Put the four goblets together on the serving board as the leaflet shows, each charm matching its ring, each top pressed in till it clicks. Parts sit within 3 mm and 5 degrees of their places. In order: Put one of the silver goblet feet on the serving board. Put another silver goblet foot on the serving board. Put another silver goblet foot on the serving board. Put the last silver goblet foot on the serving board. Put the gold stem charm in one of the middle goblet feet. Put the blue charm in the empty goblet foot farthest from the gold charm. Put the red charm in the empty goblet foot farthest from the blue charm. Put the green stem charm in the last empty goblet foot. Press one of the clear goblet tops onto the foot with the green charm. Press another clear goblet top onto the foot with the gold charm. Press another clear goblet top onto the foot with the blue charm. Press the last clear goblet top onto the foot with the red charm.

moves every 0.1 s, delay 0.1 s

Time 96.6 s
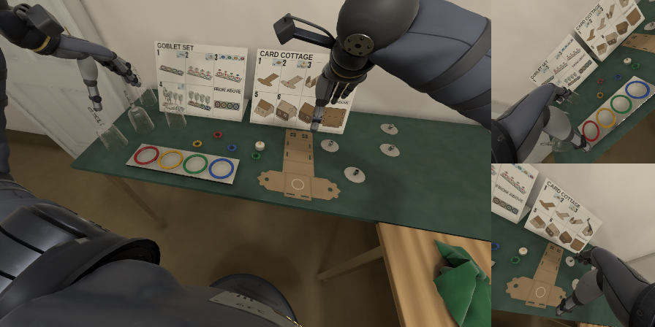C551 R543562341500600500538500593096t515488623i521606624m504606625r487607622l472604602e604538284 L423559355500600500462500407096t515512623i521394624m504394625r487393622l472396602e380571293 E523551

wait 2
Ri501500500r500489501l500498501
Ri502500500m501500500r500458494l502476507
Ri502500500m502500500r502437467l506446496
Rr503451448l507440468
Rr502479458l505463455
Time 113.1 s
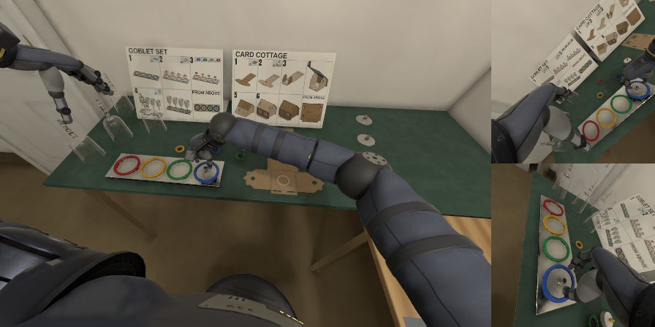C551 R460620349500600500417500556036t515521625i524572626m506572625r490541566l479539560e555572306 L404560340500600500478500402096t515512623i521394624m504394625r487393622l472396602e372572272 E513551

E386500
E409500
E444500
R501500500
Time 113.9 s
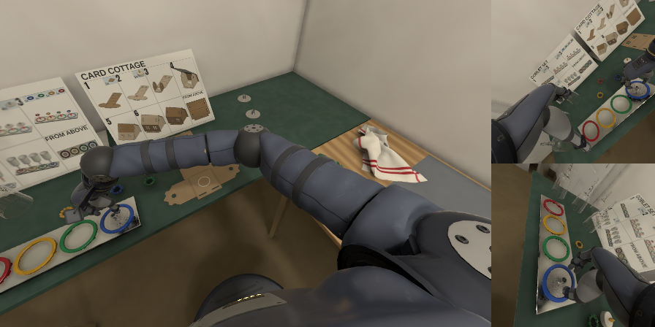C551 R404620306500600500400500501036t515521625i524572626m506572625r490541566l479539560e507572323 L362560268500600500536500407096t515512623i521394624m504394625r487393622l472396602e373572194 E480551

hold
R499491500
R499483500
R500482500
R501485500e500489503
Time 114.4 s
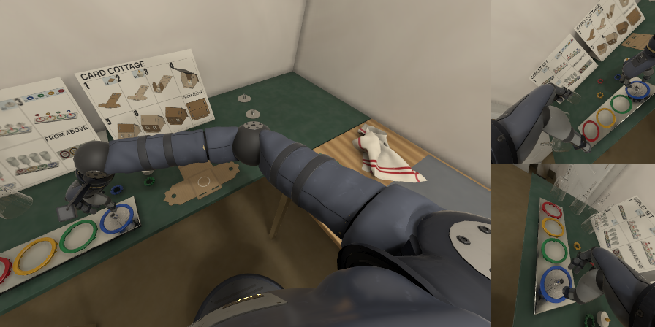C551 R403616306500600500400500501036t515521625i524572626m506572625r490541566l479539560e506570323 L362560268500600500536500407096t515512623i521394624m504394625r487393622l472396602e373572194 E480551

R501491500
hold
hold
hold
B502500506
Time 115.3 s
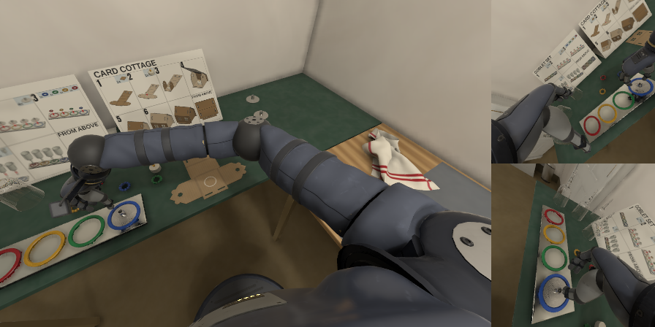C551 R404613306500600500400500501036t515521625i524572626m506572625r490541566l479539560e508567323 L362560268500600500536500407096t515512623i521394624m504394625r487393622l472396602e372572195 E480551

R499500500500499500500 B516501558
R499500499 L500500499 B517501564
L500500498 B519501570
B520501575
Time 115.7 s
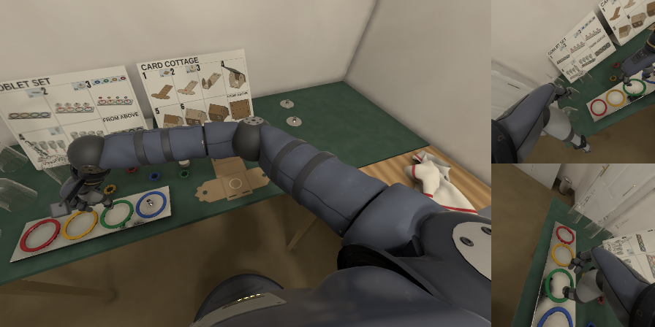C551 R403613305500600500400500500036t515521625i524572626m506572625r490541566l479539560e506567323 L362560267500600500536500407096t515512623i521394624m504394625r487393622l472396602e373572194 E480551

B521502577
B521502578
B521502575
B520501572
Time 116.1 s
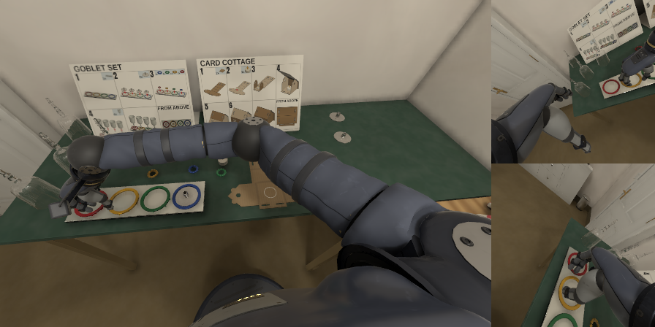C551 R403613305500600500400500500036t515521625i524572626m506572625r490541566l479539560e509567322 L362560267500600500536500407096t515512623i521394624m504394625r487393622l472396602e373572196 E480551

B519501568
B517501562
B515501555
B512501546
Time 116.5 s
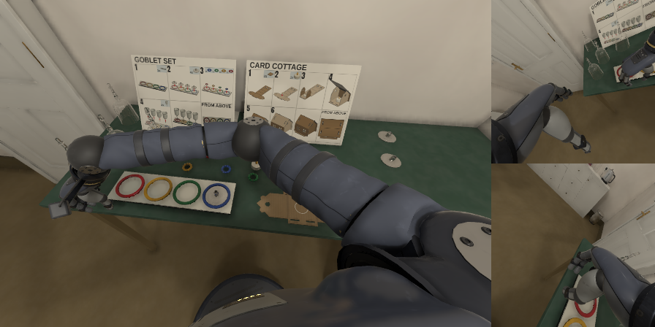C551 R403613305500600500400500500036t515521625i524572626m506572625r490541566l479539560e508567323 L362560267500600500536500407096t515512623i521394624m504394625r487393622l472396602e373572196 E480551

R501499500 L501499501 B510501535
B507500524
B503500512
R502500502500501500500 L502500501
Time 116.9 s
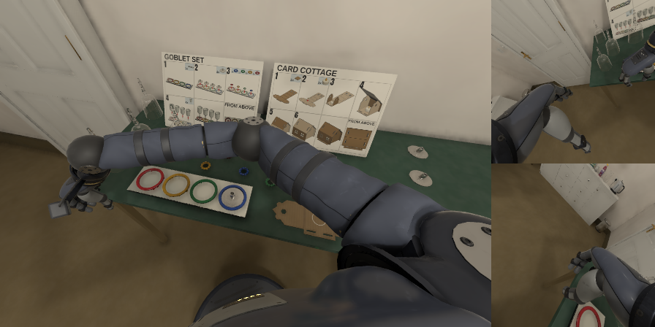C551 R404613305500600500400500500036t515521625i524572626m506572625r490541566l479539560e507567323 L362560268500600500536500407096t515512623i521394624m504394625r487393622l472396602e373572194 E480551

hold
hold
hold
hold
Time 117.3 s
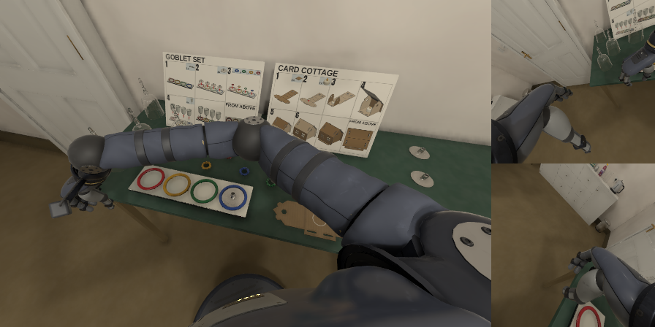C551 R404613306500600500400500501036t515521625i524572626m506572625r490541566l479539560e506567324 L362560268500600500536500407096t515512623i521394624m504394625r487393622l472396602e373572194 E480551

hold
hold
R510496502500503500500
R521493505500506500500e518491514
R533493508500509500500e529490519
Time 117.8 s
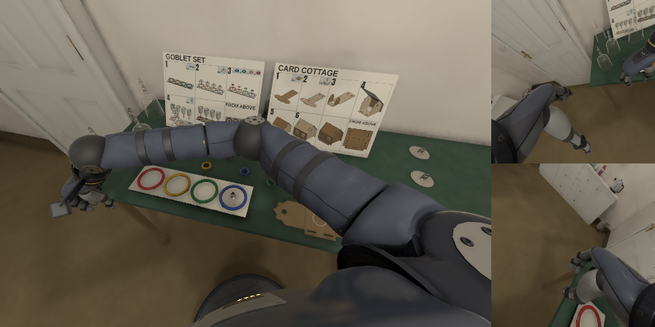C551 R405612306500600500400500503036t515521625i524572626m506572625r490541566l479539560e508567325 L362560268500600500536500407096t515512623i521394624m504394625r487393622l472396602e373572194 E480551

R543494511500512500500e536495521
R550497513500515500500e542499520
R553499514500517499500e544501517
R554500513499518499500e544501513
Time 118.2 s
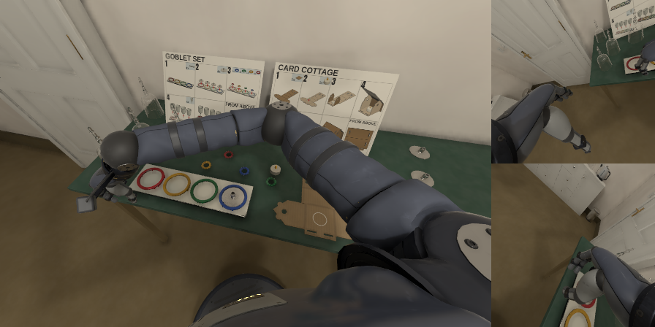C551 R426610312499600501403499524036t515521625i524572626m506572625r490541566l479539560e528565335 L362560268500600500536500407096t515512623i521394624m504394625r487393622l472396602e373572194 E480551

R553501513499519499500e543502510
R551501513500519499500e540502507
R549502513500519499500e538503505
R548501512500519499500e536502503
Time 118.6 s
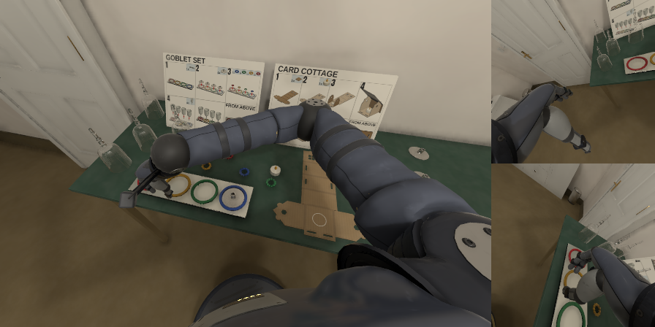C551 R448611318499600500414500550036t515521625i524572626m506572625r490541566l479539560e546566339 L362561268500600500536500407096t515512623i521394624m504394625r487393622l472396602e373573194 E480551

R548501511500519499500e535501501
R547501511500519499500e534501499
R546501512500519499500e534501497
R545501512500519499500e533500496
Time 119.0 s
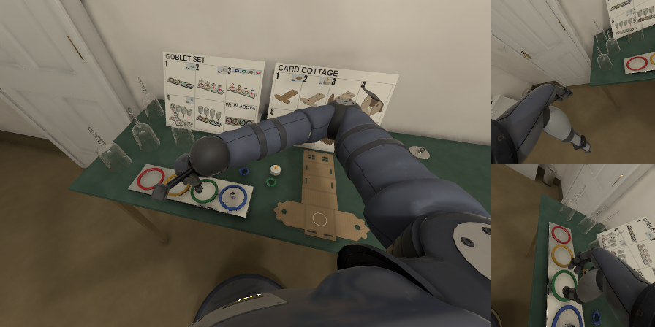C551 R467610322499600500429499570036t515521625i524572626m506572625r490541566l479539560e558566339 L362560268500600500535500407096t515512623i521394624m504394625r487393622l472396602e373572194 E480551

R544501512500519499500e532498495
R543501512500519499500e531493495
R543501511500519499500e531493493
R543501511500519499500e531497491
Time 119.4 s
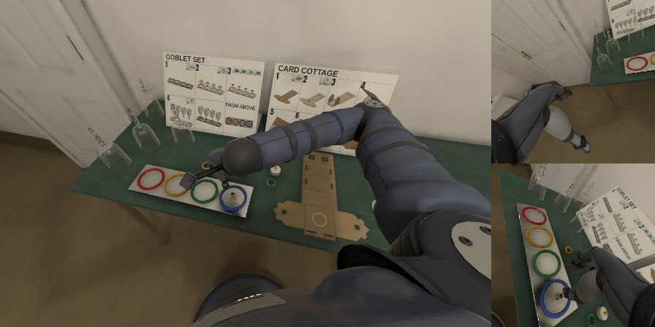C551 R486611328499600500452499588036t515521625i524572626m506572625r490541566l479539560e573565337 L362560268500600500536500407096t515512623i521394624m504394625r487393622l472396602e373572194 E480551

R542502512499519500500e531499488
R542501512500519500500e531498487
R542500511500519499500
R543501511500519499500
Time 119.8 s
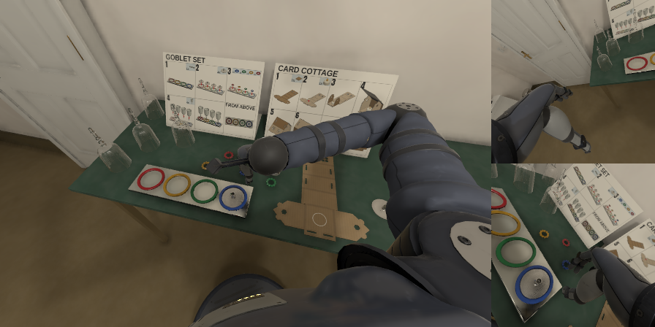C551 R505611333499600500479500598036t515521625i524572626m506572625r490541566l479539560e588564332 L362561268500600500536500407096t515512623i521394624m504394625r487393622l472396602e373572194 E480551

R543502512500519499500
R543502512500519500500
R544502513500519500500
R545503512500519499500
